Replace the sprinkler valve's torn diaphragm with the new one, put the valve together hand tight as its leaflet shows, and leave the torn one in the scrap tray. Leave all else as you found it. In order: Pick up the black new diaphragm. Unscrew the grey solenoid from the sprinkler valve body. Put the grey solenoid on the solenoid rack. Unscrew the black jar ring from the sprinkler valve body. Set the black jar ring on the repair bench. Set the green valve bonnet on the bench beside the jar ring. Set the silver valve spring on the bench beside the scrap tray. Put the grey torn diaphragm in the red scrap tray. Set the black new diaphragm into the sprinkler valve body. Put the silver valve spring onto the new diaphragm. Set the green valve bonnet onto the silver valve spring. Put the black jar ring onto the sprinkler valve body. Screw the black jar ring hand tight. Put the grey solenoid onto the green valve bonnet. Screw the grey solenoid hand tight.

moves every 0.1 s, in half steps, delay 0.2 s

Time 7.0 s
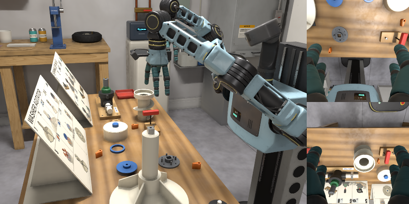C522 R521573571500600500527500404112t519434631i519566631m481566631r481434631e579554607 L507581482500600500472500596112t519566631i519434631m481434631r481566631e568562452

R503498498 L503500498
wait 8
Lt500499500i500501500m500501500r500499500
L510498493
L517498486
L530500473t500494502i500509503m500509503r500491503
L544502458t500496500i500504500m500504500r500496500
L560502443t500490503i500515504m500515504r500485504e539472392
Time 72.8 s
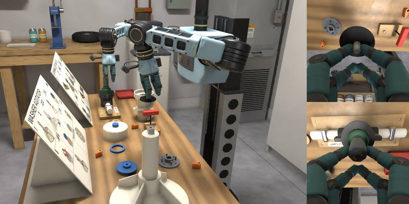C522 R449607587501600500468501595021t519482630i519518630m481505630r481495630e474553659 L504590487520598506472500596006t519509630i519487630m481493630r481504630e565548461

R501494509498452501500
R500494507499452503500
R498494508499452503500
R498494508498452501500
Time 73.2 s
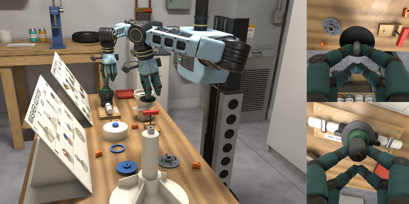C522 R449607588501600500443501582021t519482630i519519630m481505630r481495630e474554660 L504590487520598506472500596006t519509630i519487630m481493630r481504630e565548461

R497494507500452500500
R497494507500452500500
R497494507498452501500t500524489i501462476
R496494505498454501500e501496502
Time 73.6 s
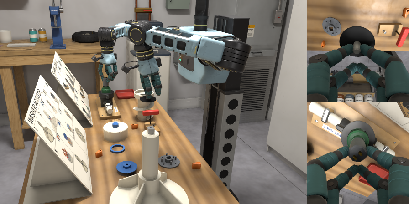C522 R448607588501600500424500565021t519482630i519518630m481505630r481495630e474554661 L504590487520598506472500596006t519509630i519487630m481493630r481504630e565548461

R496494505498454501500
R496494505498452501500
R495494503498452501500
R495494503498452501500
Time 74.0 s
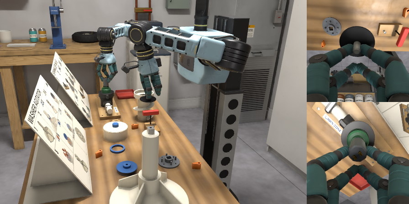C522 R446607589500600500408500539021t519481630i519518630m481505630r481495630e474554661 L504590487520598506472500596006t519509630i519487630m481493630r481504630e565548461

R495494503500452500500
R494494502500452500500t499524489i501462476
R496494501500454500500i501462476
R497494502498454501500i501462476
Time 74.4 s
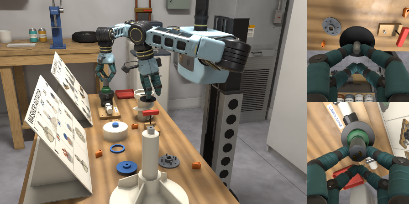C522 R445607589501600500401501511021t519481630i519518630m481505630r481495630e474555661 L504590487520598506472500596006t519509630i519487630m481493630r481504630e565548461

R497494502498454501500i501462476
R496494501498452501500i501462476
R496494501498452501500
R496494501498452501500
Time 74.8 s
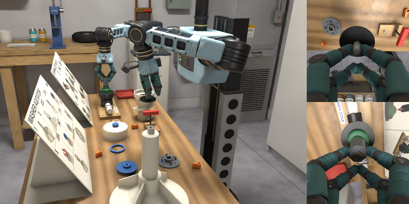C522 R444607589500600500401500484021t518481630i519518630m481505630r481495630e474555661 L504590487520598506472500596006t519509630i519487630m481493630r481504630e565548461

R494494499500452500500
R494494499500452500500
R496494498500452500500
R496494498497454499500
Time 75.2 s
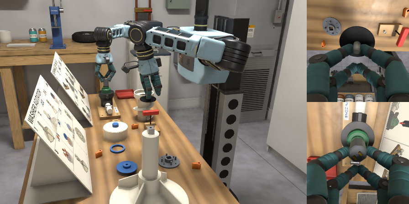C522 R443607589500600500408500460021t518481630i519518630m481505630r481495630e473556660 L504590487520598506472500596006t519509630i519487630m481493630r481504630e565548461

R496494498497454499500
R496494498498454501500
R496494498500452500500
R496494498500454500500
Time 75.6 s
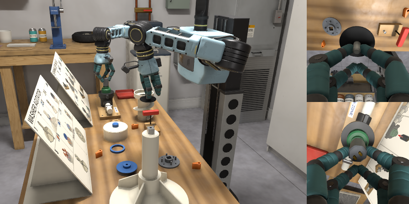C522 R442607588500600500425500434021t518481630i519518630m481505630r481495630e473556659 L504590487520598506472500596006t519509630i519487630m481493630r481504630e565548461

R499494498500468500500
hold
hold
hold
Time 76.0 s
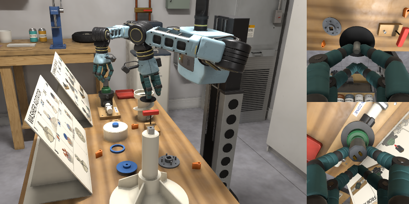C522 R441607587500600500440500420021t518481630i519518630m481505630r481495630e473557658 L504590487520598506472500596006t519509630i519487630m481493630r481504630e565548461

hold
hold
hold
R502498503500500500500
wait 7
R501498502t500517493i500471485m500473482r500527482
Rt500505498i500491497m500492496r500509496
Rt500499500i500501500m500501500r500499500
Rt500497500i500503500m500503500r500497500
Rt500495500i500505500m500506500r500494500
